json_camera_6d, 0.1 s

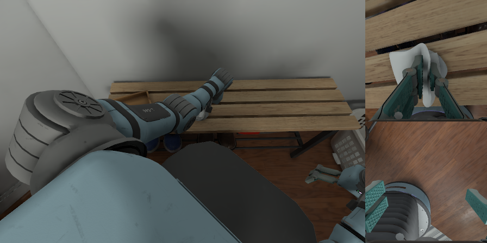R 449 217 551, 1 50 86, 72 59 -35, 120. L 95 -72 838, -17 32 93, 96 28 8, 8. Camera 1188, -1 -50 -86
{"right": {"position": [0.449, 0.217, 0.551], "rotation": [0.692, -0.626, 0.360, 0.722, 0.595, -0.354], "gripper": 0.120}, "left": {"position": [0.095, -0.072, 0.838], "rotation": [0.234, -0.907, 0.350, 0.957, 0.279, 0.083], "gripper": 0.008}}

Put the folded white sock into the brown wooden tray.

{"right": {"position": [0.449, 0.217, 0.551], "rotation": [0.692, -0.626, 0.359, 0.722, 0.595, -0.354], "gripper": 0.120}, "left": {"position": [0.096, -0.071, 0.839], "rotation": [0.237, -0.905, 0.353, 0.958, 0.278, 0.071], "gripper": 0.004}}
